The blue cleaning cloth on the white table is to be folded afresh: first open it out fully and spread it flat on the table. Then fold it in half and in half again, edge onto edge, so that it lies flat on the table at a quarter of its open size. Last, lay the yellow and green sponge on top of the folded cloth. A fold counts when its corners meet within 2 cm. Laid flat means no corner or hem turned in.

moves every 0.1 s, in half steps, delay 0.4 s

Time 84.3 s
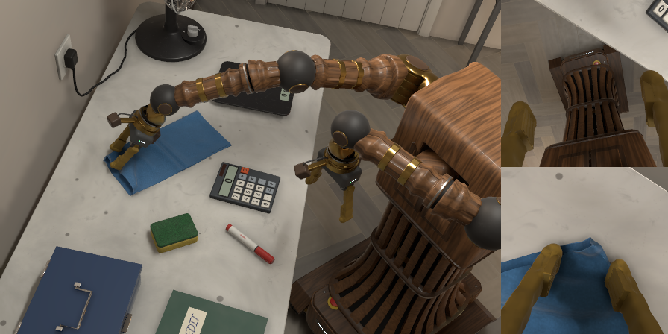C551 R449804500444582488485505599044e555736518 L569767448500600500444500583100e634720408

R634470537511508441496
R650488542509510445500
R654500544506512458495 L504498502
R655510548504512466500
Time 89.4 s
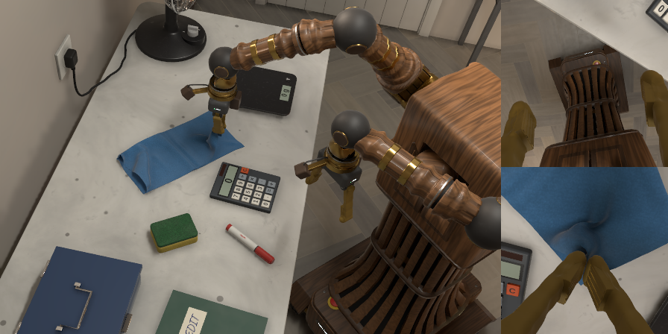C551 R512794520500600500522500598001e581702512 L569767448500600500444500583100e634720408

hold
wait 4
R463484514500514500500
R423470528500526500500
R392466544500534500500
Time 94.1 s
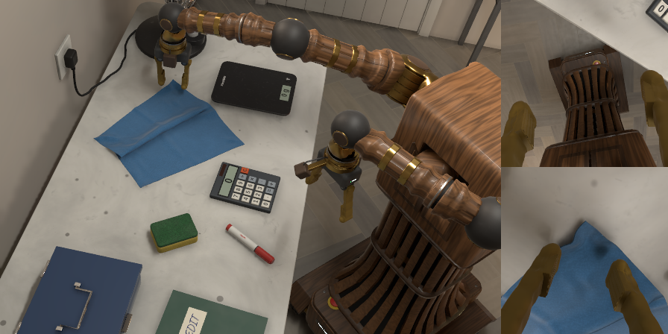C551 R479796563500600500599500486046e553731540 L569767448500600500444500583100e634720408

hold
R506498492
hold
hold
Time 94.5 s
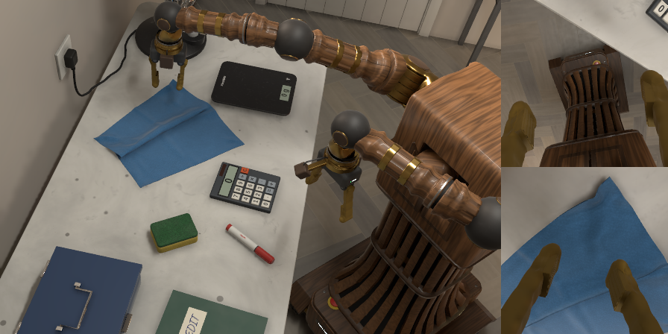C551 R477791552497600501600503497046e554729535 L569767448500600500444500583100e634720408

R508502492500472500500
R507502480502444500497
R505504472502422502500
R504504468504416502500
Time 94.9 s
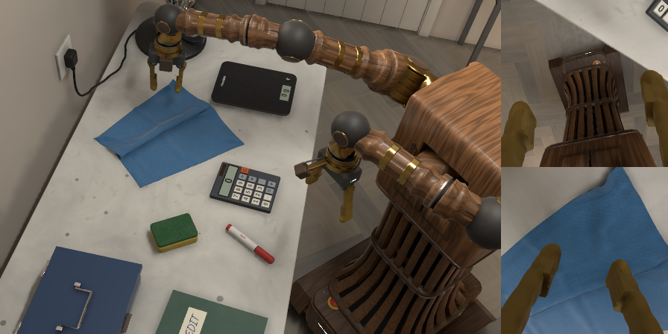C551 R476791551496600501600504498046e554729534 L569767448500600500444500583100e634720408

R506504468504412502500
R506504468504412502500
R506504466502412502500
R504504468502412502500
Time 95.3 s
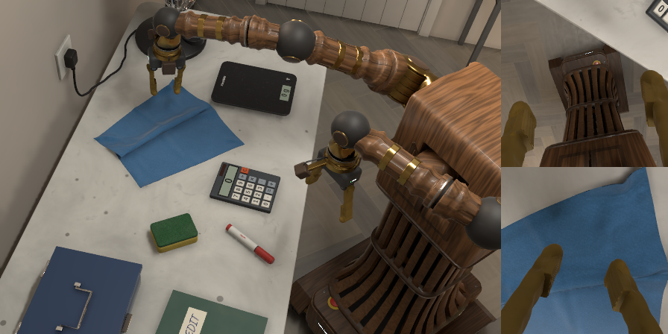C551 R476792547496600500594504533043e555728533 L569767448500600500444500583100e634720408

R504504468502412504497e487536489
R504504468502412504500e487538489
R506504466502412502500
R506506468504412502500
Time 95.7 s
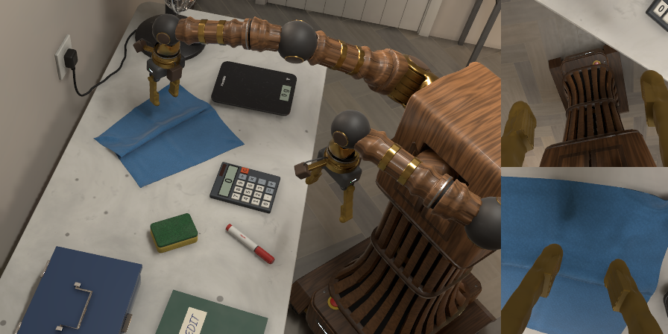C551 R475793542495600500567503574043e555727532 L569767448500600500444500583100e634720408

R506506468504412502500
R506506468504412502500
R506506470502412502500
R507510472502412502496
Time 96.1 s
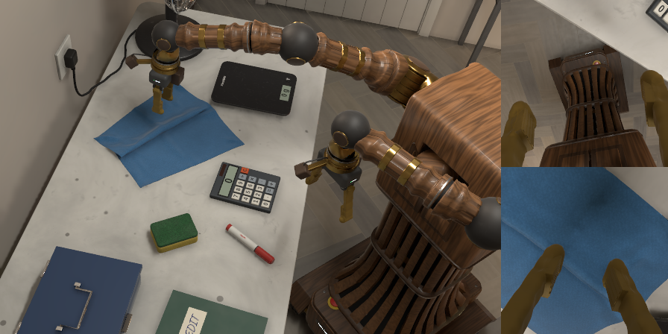C551 R475794536494600499524503597040e556728530 L569767448500600500444500583100e634720408

R507526472502412502500
R507542472502416500500
R507556478500434500500
R507562488500458500500
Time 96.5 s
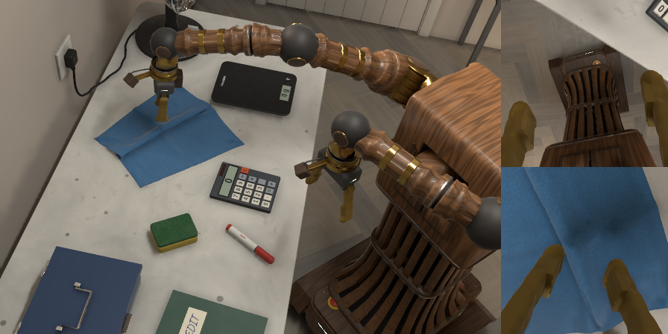C551 R475795531494600498475501597039e555728530 L569767448500600500444500583100e634720408

R508550494500478500500
R510536497
hold
hold
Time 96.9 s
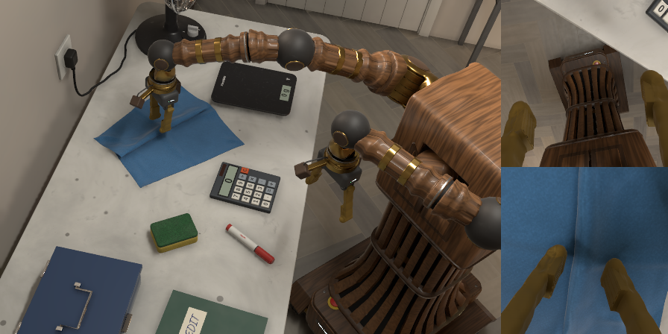C551 R474804527496600496438500578036e554732530 L569767448500600500444500583100e634720408

hold
hold
R510504501
R510504501498500500508
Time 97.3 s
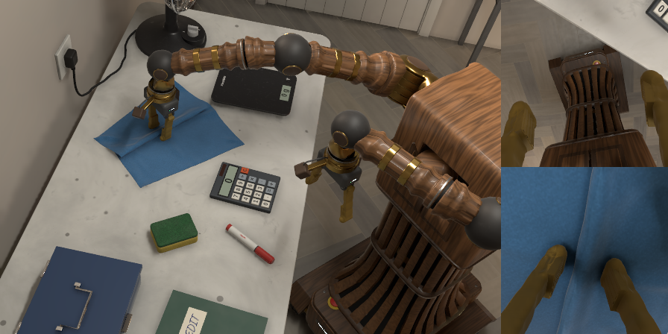C551 R474807526496600496436500577036e553735529 L570767448500600500444500583100e634720408

R510506501
R510506499498500500522
R510506497
R512508495500502500523
R512508495
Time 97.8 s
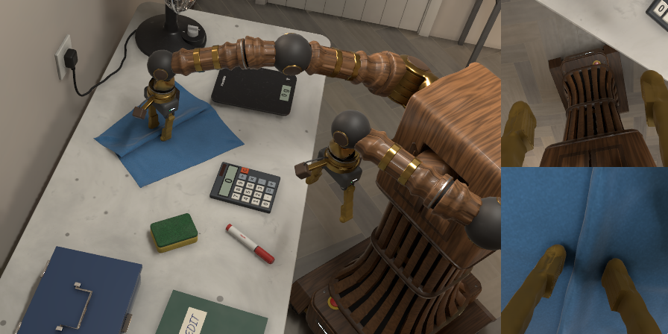C551 R474807526496600496435500576043e553735530 L570767448500600500444500583100e634720408

R512508495500502500524
R510508495
R510508495
hold
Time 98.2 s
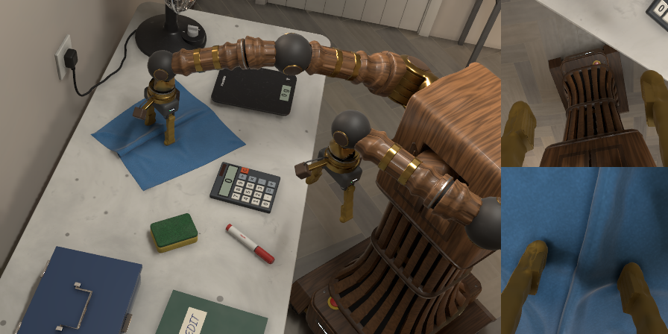C551 R474807526495600496436500577079e553734529 L570767448500600500444500583100e634720408

R510506497
hold
hold
hold
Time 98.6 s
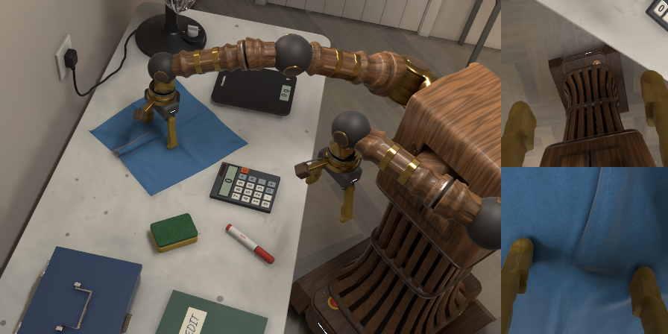C551 R474808525495600496436500577093e553734529 L570767448500600500444500583100e634720408

R508486500498500502497
R502464496498500506490
R485452483491500514490
R466450468481500525482
R445464451470502538500
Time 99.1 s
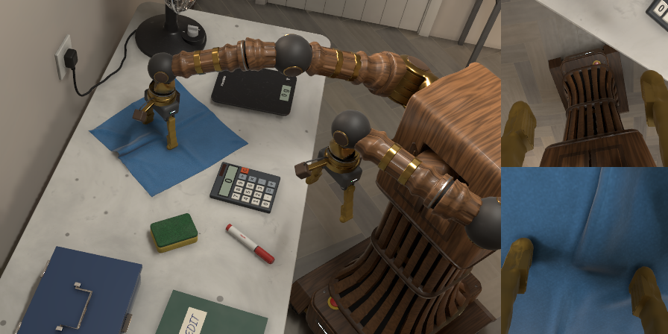C551 R474808525495600496436500577090e553734528 L570767448500600500444500583100e634720408

R431478439460502546480
R420482432457502552500e484538509
R421486434457502550500e482552509
R444490453468502538500
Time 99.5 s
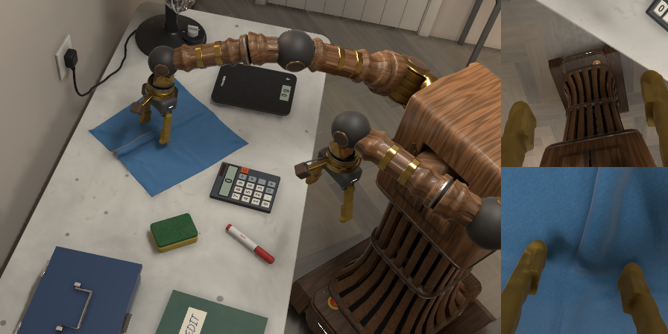C551 R469801520484598488436499577065e554731530 L569767448500600500444500583100e634720408

hold
hold
R504496500496502504500
hold
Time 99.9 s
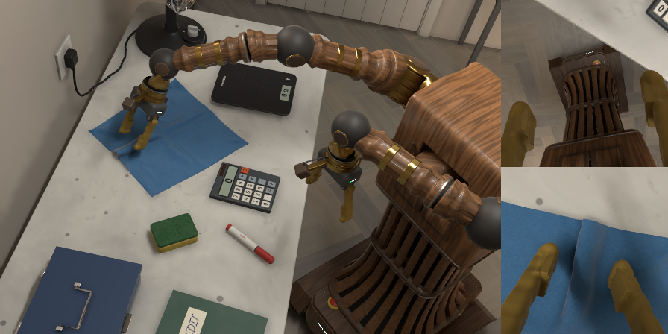C551 R455799509460586467437500577050e554732532 L569767448500600500444500583100e634720408

hold
R504512500498498502500
R502526498
R500536498498498504500
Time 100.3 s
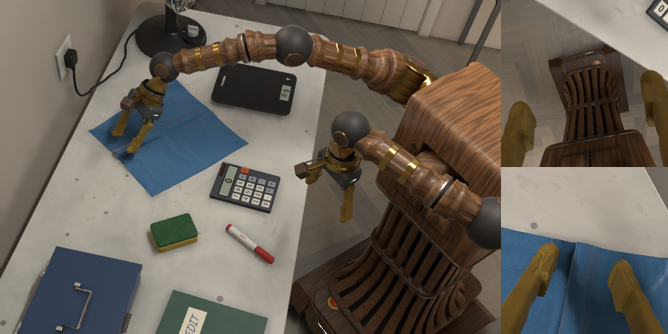C551 R454799508457583465437500578050e553732533 L569767448500600500444500583100e634720408

R502536498498498504500
R504526500
R506518502
hold
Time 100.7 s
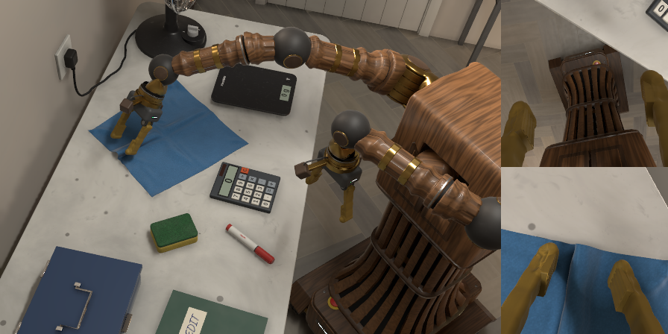C551 R453802507456582464436500577050e552735533 L569767448500600500444500583100e634720408

hold
R510500503
hold
hold
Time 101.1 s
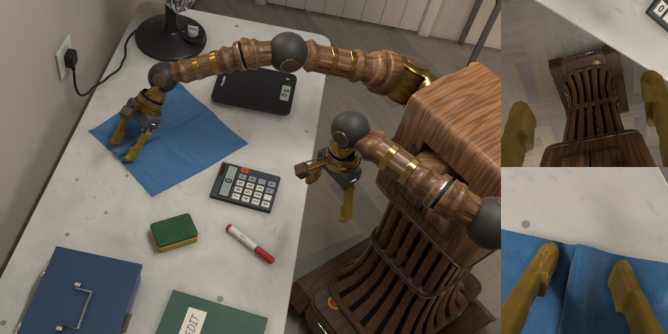C551 R452806507456581463436500577050e552737534 L569767448500600500444500583100e634720408

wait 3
R508502504500500500507
hold
R510502503
hold
R510502501500500500512
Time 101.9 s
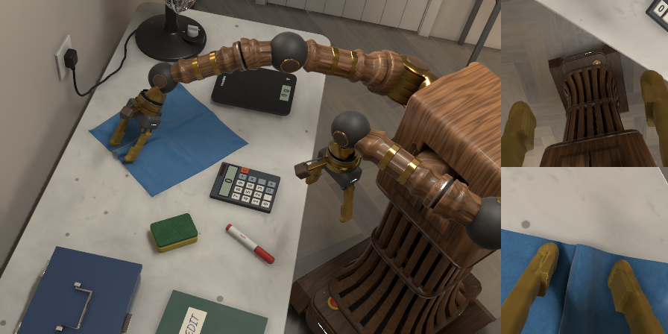C551 R452806507455581463436500577050e552737534 L569767448500600500444500583100e634720408

hold
R510504501500500500512
R510504501
R510502499
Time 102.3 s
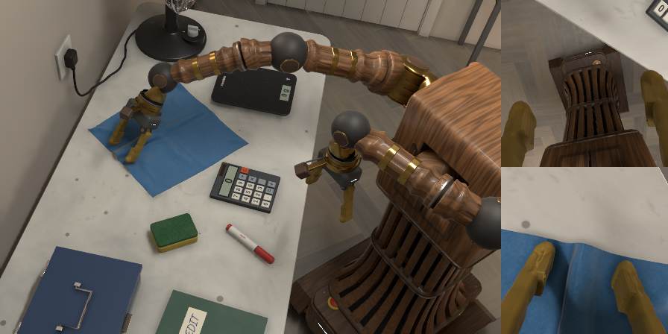C551 R452806507455581463436500577060e552737534 L570767448500600500444500583100e634720408

R510502501
hold
hold
hold
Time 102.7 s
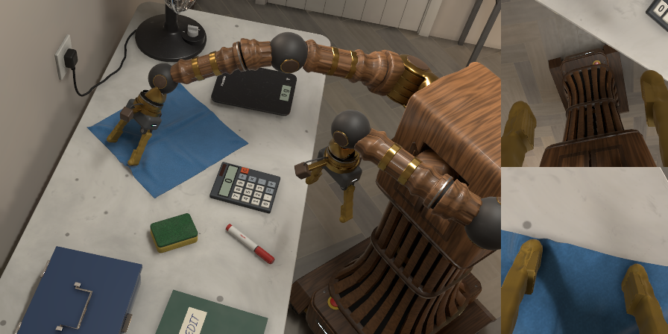C551 R452806506455581462436500576078e552737534 L570767448500600500444500583100e634720408

R512490503
R520474501500500500490
R533450486500498500490
R550434467500492500476
R565442443500470500500
R572462422500446500472
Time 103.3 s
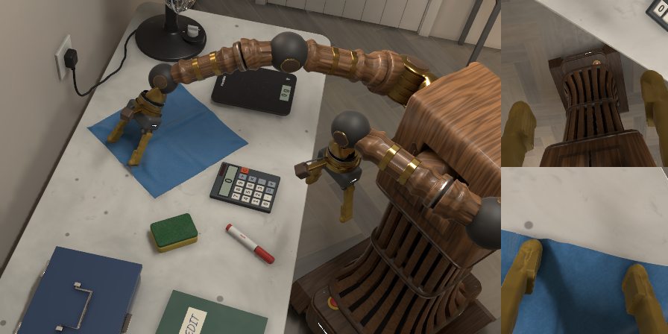C551 R453805506456581463436500576075e552736534 L569767448500600500444500583100e634720408

R573482410500428500500
R575490404500420498484
R577494402502418498500
R575494408500422498500
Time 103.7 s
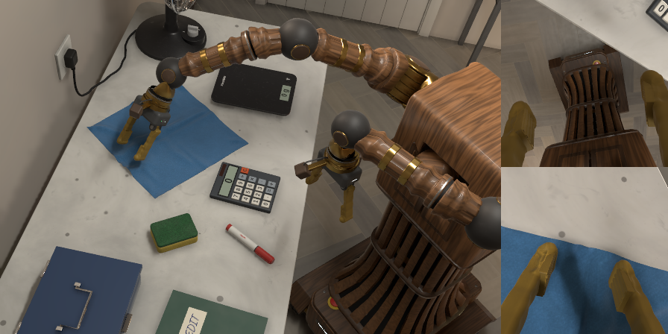C551 R461797498461581457426500567040e556725533 L570767448500600500444500583100e634720408

R559496435500442500500
R536498466
hold
R512498499
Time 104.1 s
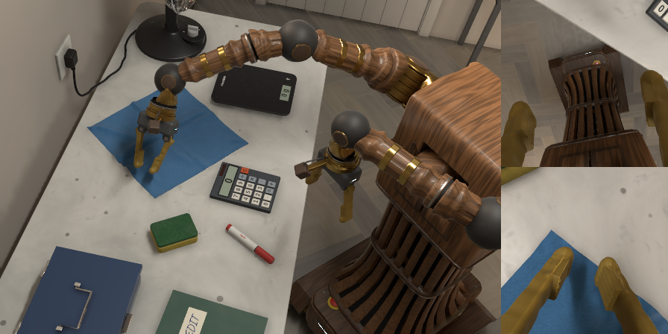C551 R472796482484582445404500529024e555729531 L569767448500600500444500583100e634720408

hold
hold
R508516500504504498500
R508534496510508497500
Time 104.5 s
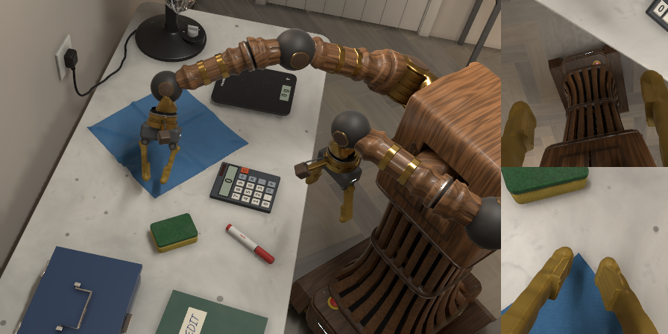C551 R475796477492582443401500515024e554731529 L569767448500600500444500583100e634720408

R508550492516510497500
R508552492516512499500
R510542495512510499500
R510530499
hold
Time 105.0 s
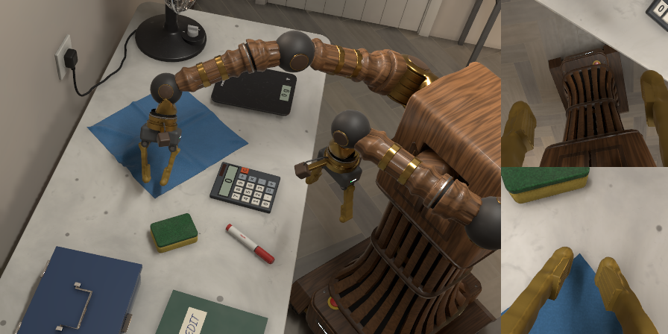C551 R475799477492584446401501517024e554733527 L569767448500600500444500583100e634720408

hold
R508500504500500500500
hold
hold
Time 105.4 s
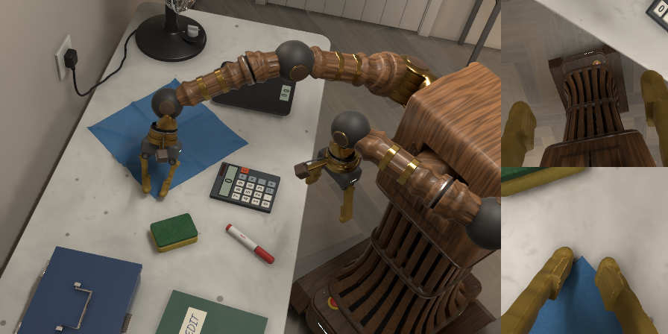C551 R475806475490587452402500522024e554735523 L569767448500600500444500583100e634720408

hold
hold
R510500503500500500490
R510500503500500500490
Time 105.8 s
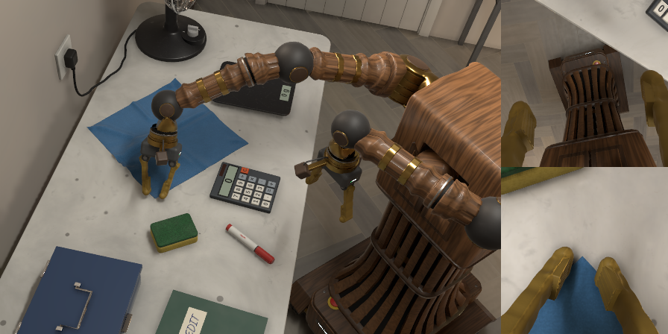C551 R475806475490587452402501522023e554736523 L569767448500600500444500583100e634720408

R510500503500500500490
R510500503500500500493
R510500503500500500493
hold
R508498504500500502495
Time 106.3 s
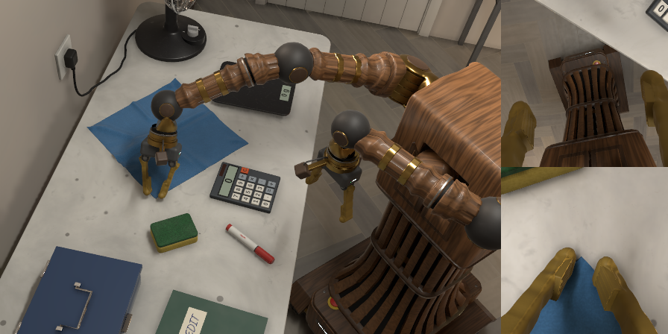C551 R475806475490587452402501521013e554736523 L569767448500600500444500583100e634720408

hold
hold
hold
R510494505500502500524
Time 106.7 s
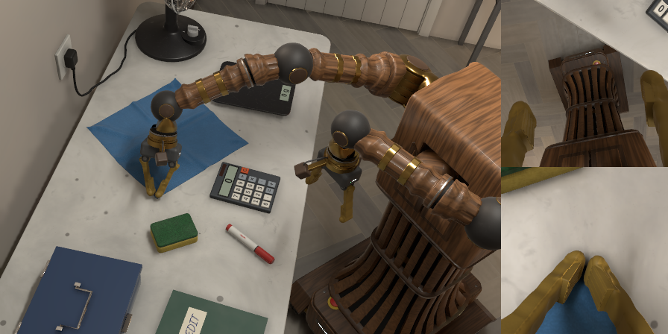C551 R475807475490587452402501521000e554736523 L569767448500600500444500583100e634720408

R510492505
hold
hold
R508502504
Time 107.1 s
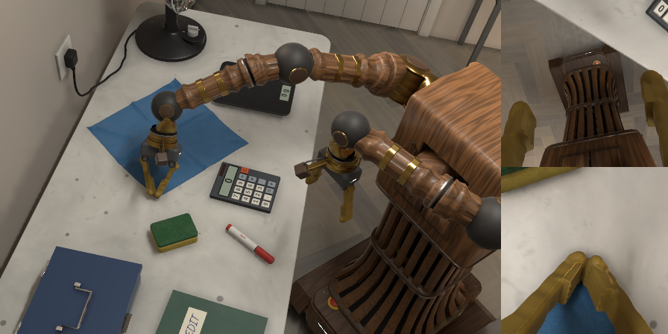C551 R475807475490587452402500521000e554736523 L569767448500600500444500583100e634720408

R508504504
hold
R510504503
hold
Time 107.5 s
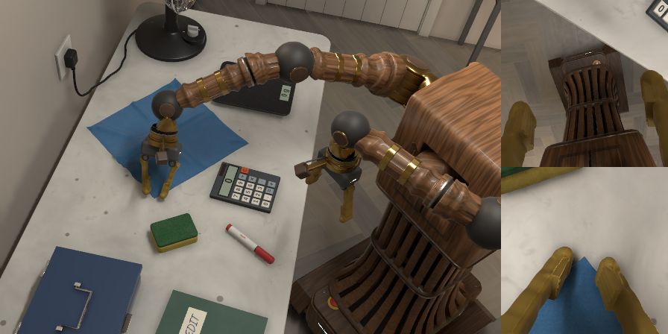C551 R475806476490587453402500522024e554735523 L569767448500600500444500583100e634720408

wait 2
R510498503
R508492504
R509492510
R507494514
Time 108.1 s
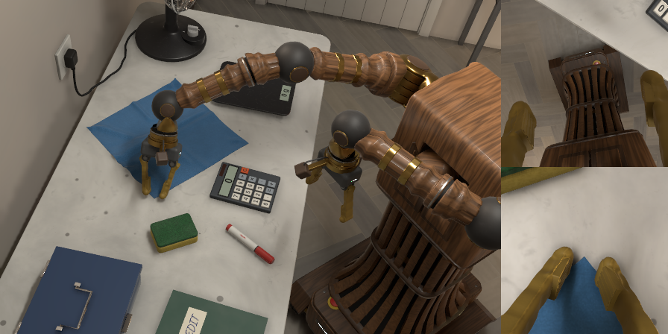C551 R475806475489587453402500522024e554735523 L569767448500600500444500583100e634720408

R507500516
R507508512
hold
hold
hold
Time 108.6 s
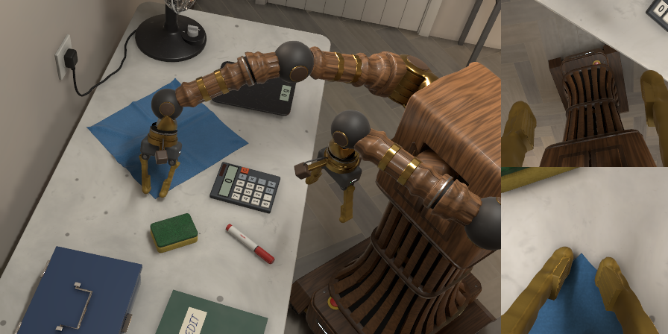C551 R475806477490587453402500522024e554735524 L569767448500600500444500583100e634720408

hold
R508504504500500500500
R508504504500500500490
R510506503500500500490
R510506503500500500490
R510506505500500500493
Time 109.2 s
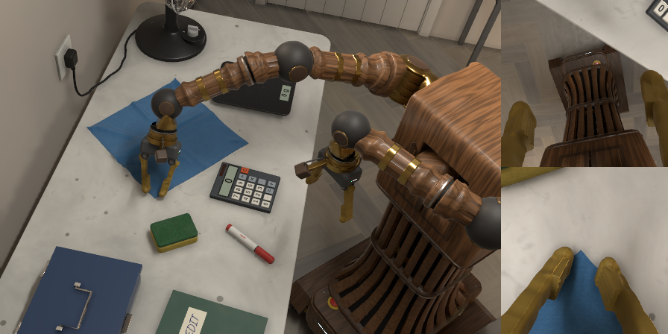C551 R475806477490587452402500522024e553736524 L570767448500600500444500583100e634720408

R510506505500500500494
hold
R510504503500500500495
hold
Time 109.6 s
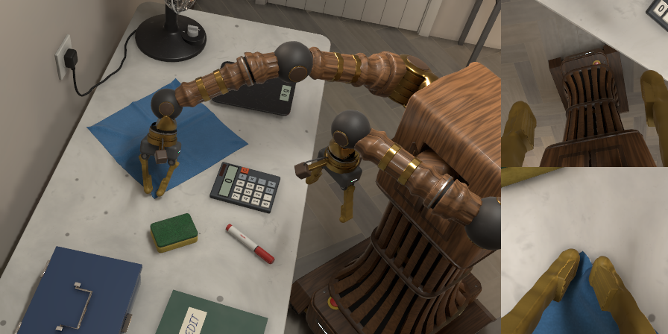C551 R475807477490587452402500522003e553736524 L569767448500600500444500583100e634720408

hold
hold
R510494505
R510484509
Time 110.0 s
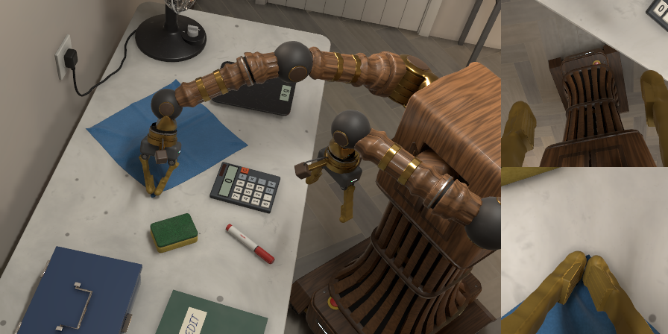C551 R475807477490587452402500521001e553736524 L570767448500600500444500583100e634720408

R509466516502502500500
R509446524e497514486
R508430542504504500500
R509424556506504498500
R509440550
